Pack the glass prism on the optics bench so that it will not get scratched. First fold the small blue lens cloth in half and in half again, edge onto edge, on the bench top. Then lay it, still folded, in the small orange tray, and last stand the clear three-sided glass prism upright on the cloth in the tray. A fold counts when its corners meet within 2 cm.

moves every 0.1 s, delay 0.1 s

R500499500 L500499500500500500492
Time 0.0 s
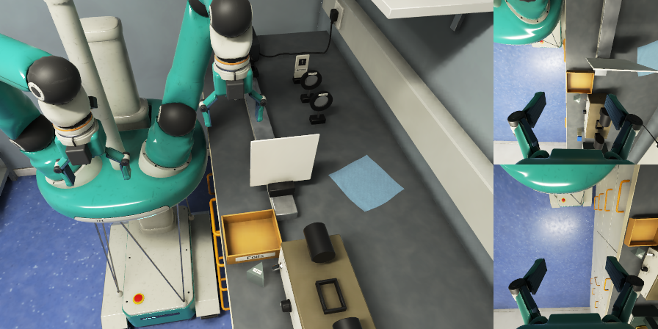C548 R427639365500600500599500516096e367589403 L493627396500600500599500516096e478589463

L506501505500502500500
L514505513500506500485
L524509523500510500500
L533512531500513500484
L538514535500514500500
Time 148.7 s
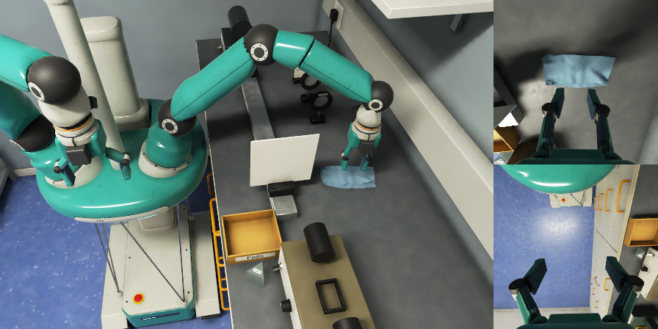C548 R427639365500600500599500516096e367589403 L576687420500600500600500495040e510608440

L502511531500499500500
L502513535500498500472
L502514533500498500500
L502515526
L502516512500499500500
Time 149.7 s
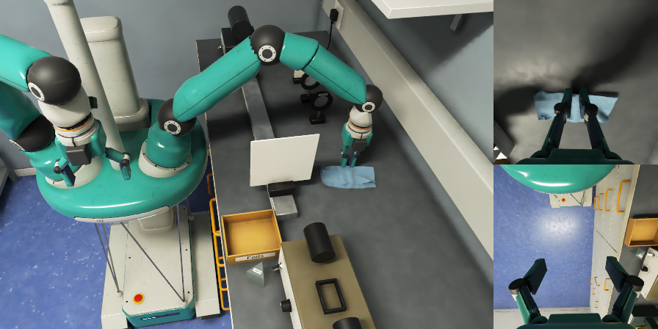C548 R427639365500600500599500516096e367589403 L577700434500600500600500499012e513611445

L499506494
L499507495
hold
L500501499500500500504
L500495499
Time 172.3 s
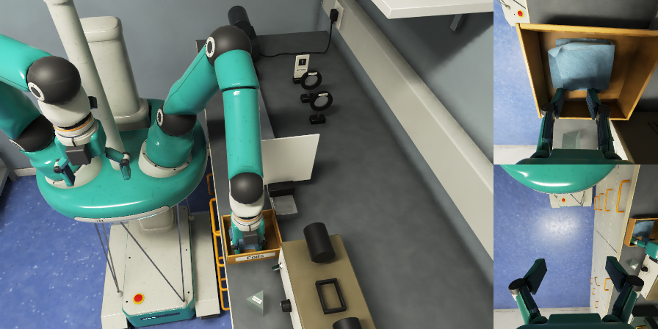C548 R427639365500600500599500516096e367589403 L502701361502600495599499516043e491598420

L502501501500500500504
L502501501
L502501501
L502501501
L502501500
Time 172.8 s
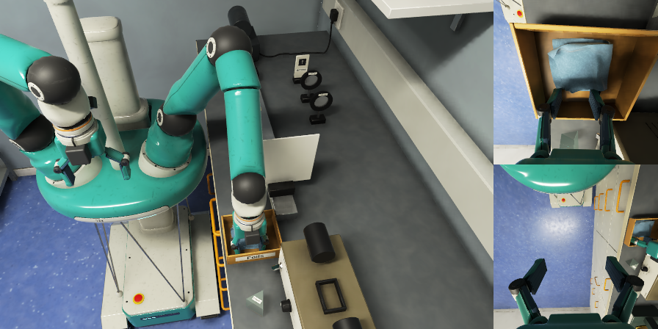C548 R427639365500600500599500516096e367589403 L503702361502600495599499516050e491599420

hold
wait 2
L501501501
L501498500501500500497
L501492500501500500508
L500483500502500500500
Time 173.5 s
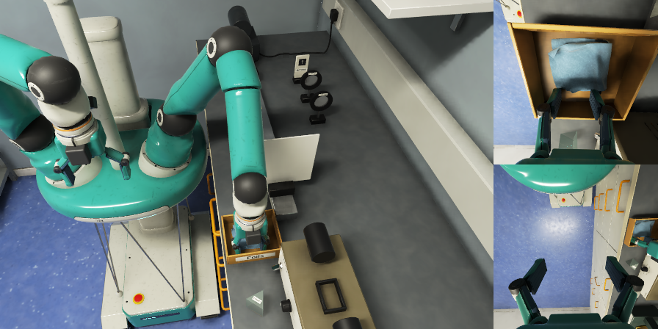C548 R427639365500600500599500516096e367589403 L503701361502600495599499516050e491599420

L500472501502500501500
L500470503503501501500
L501474505502500501500
L501482505502500501500
L501490503
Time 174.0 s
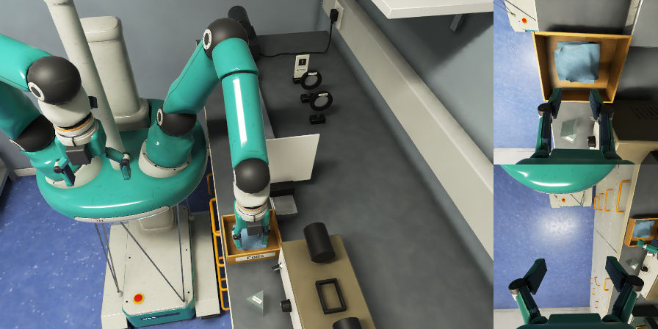C548 R427639365500600500599500516096e367589403 L504690362501600499599499516049e489596424

L501496501
L501498501
hold
hold
hold
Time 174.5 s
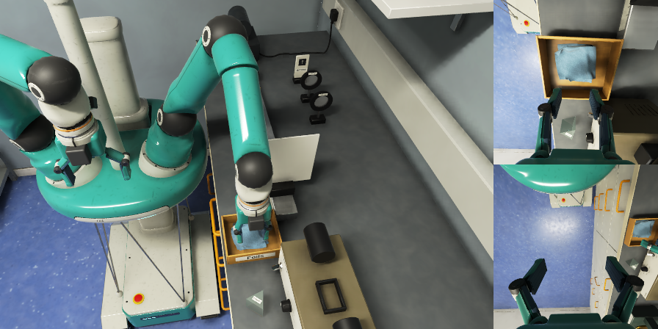C548 R427639365500600500599500516096e367589403 L504687363500600500599500516049e489595425

L499494492500493500503
L498489484500486500506
L498487476500480500500
L500488472500477500509
L502492470500476500500
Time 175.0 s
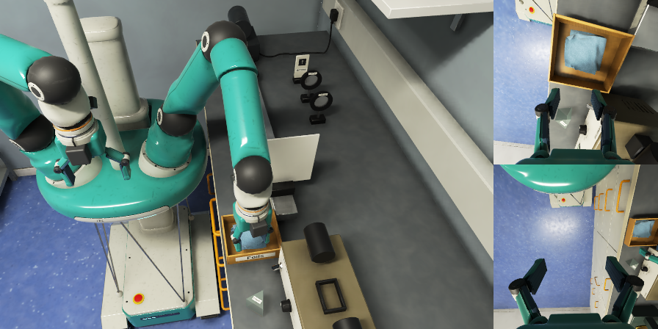C548 R427639365500600500599500516096e367589403 L504683355500600500593500537057e489597421

L503496468500476500503
L503499467499475500500
L504500467499475500503
L504501469499476500500
L505503470500477500500
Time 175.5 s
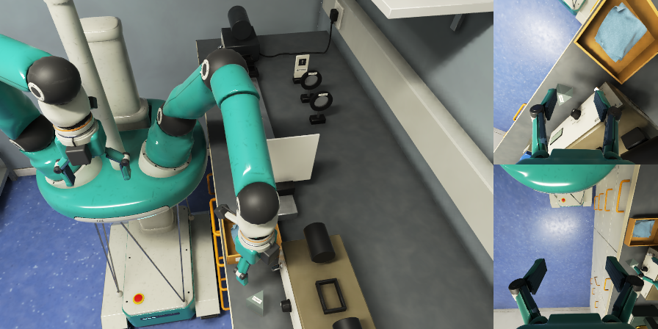C548 R427639365500600500599500516096e367589403 L506682336500600500563500577064e489606404

L505507476500485500500
L505510484
L504507492
L502502497
hold
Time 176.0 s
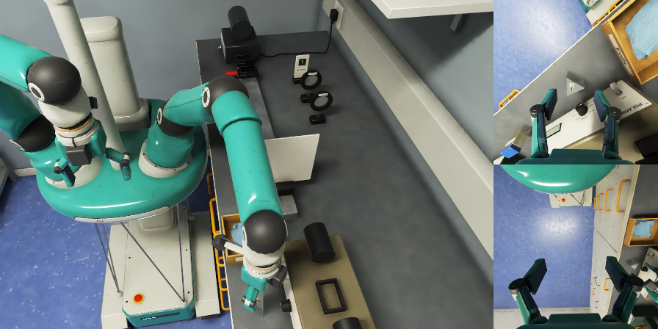C548 R427639365500600500599500516096e367589403 L508686328500600501552500585064e490613396

L500499500
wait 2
L499507502500500500497
L499516502500500500495
L499521502
L500521501
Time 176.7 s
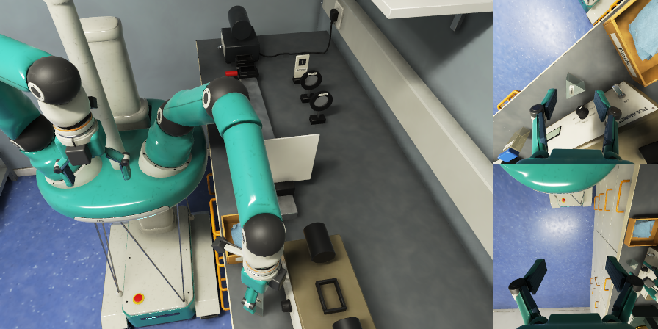C548 R427639365500600500599500516096e367589403 L508690328500600500553500585064e490613396

L500518501
L500514501
L500508501
L500503500499500500497
L500500500
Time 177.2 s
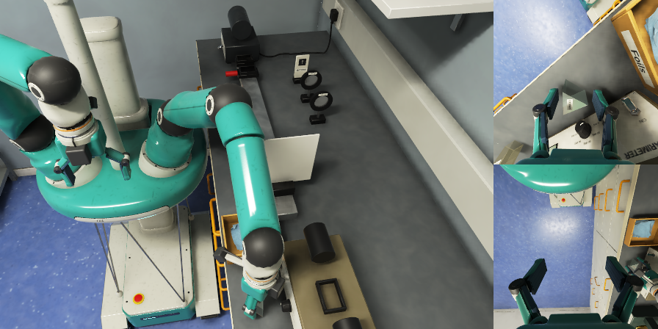C548 R427639365500600500599500516096e367589403 L508699329500600500553500585057e491616394

hold
hold
hold
L499499501500501500472
hold
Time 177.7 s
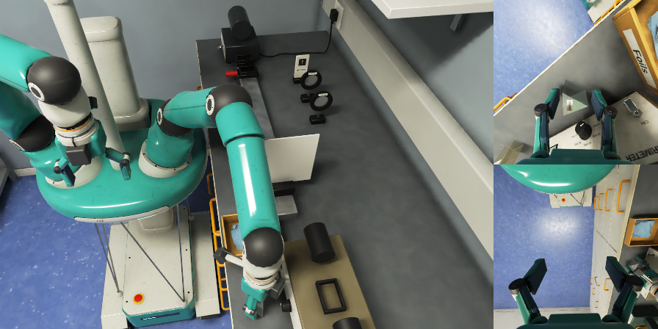C548 R427639365500600500599500516096e367589403 L508699328500600500553500585054e492616394

hold
L500498500
hold
hold
L500492501
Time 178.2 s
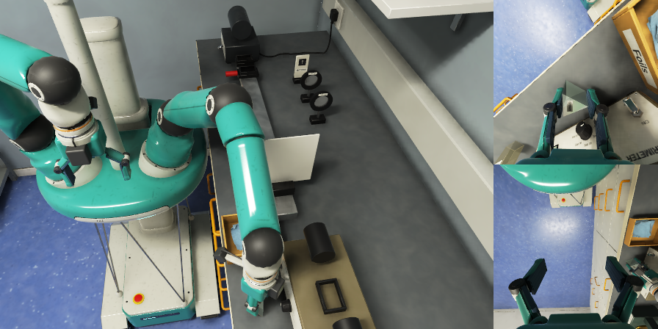C548 R427639365500600500599500516096e367589403 L507699328500600500553500585037e491616394

L500481501
L499471508
L496467521
L494470535
L493478545
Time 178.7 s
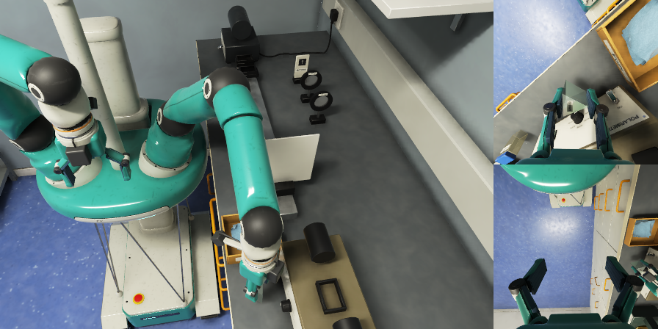C548 R427639365500600500599500516096e367589402 L506688334500600499553501585037e490610400

L494485551
L498488553
L500489553
L500490553
L499494545
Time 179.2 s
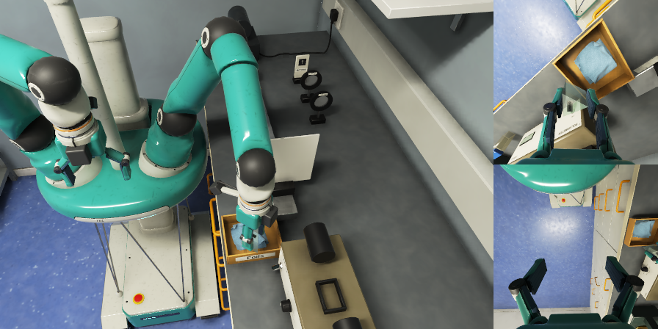C548 R427639365500600500599500516096e367589402 L505681361500600499553501585037e488596423

L499501530
L500505516
L501504507
L500501503
hold
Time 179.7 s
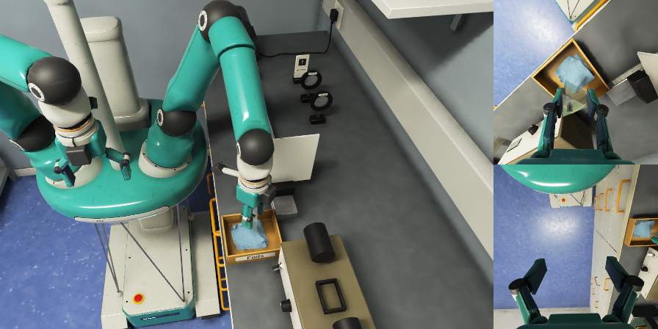C548 R427639365500600500599500516096e367589402 L505682372500600500553500585037e486592435

hold
hold
L500508500
L499517500
L498524500
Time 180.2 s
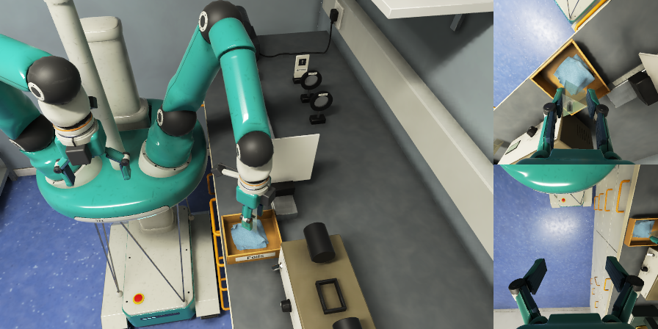C548 R427639365500600500599500516096e367589403 L504685373500600500553500585037e487592434

L499524500
L500519501
L500513501
L499509501
L499508501
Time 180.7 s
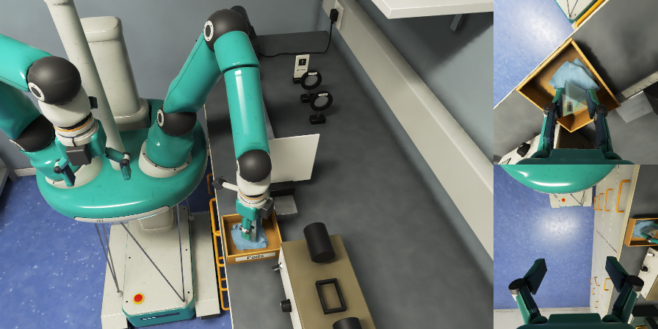C548 R427639365500600500599500516096e367589403 L504695373500600500553500585037e489595429

L500504500
hold
hold
hold
L500499501500500500515
hold
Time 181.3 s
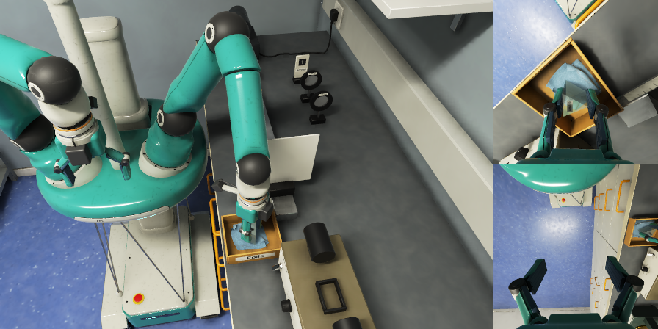C548 R427639365500600500599500516096e367589403 L504697373500600500553500585037e490595428

hold
hold
hold
L500499500
L500494500500500500503
L500485500
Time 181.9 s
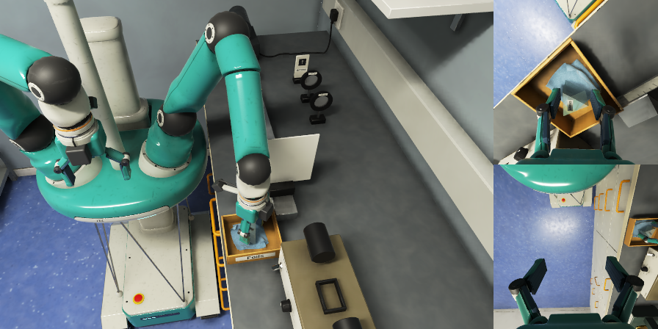C548 R427639365500600500599500516096e367589403 L504697373500600500553500585052e490595428

L499476501500500500507
L498470501
L494467502500500500511
L489465504
L483464507500500500514
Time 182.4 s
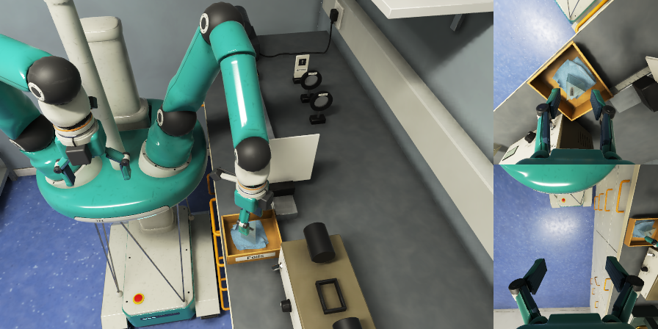C548 R427639365500600500599500516096e367589402 L503685373500600500553500585052e486592434

L478464508
L478469508501500500504
L483476507
L490486504
L496494502
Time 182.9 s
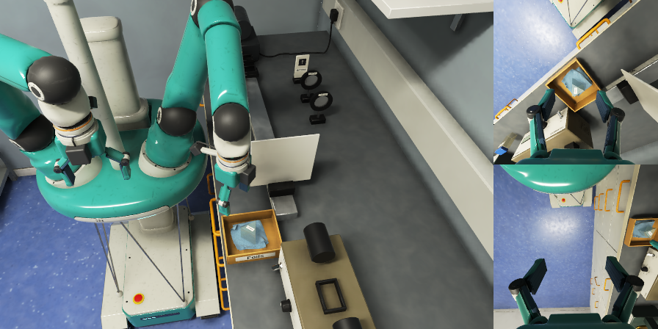C548 R427639365500600500599500516096e367589402 L493669377501600500553500585070e481589444

hold
L500499500
hold
hold
hold
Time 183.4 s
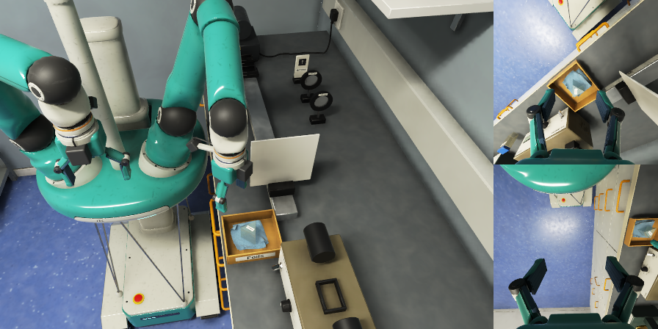C548 R427639365500600500599500516096e367589403 L492667377500600500553500585070e481589445

hold
hold
hold
hold
hold
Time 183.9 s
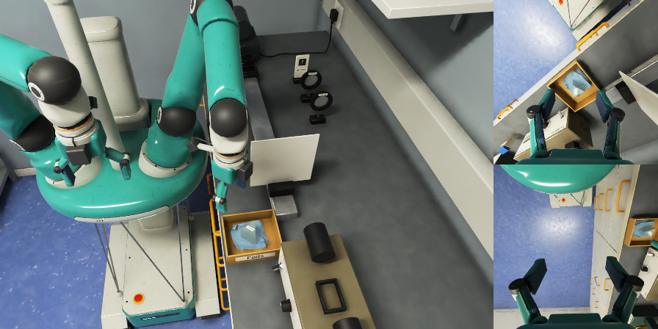C548 R427639365500600500599500516096e367589403 L492667377500600500553500585070e481589445

done
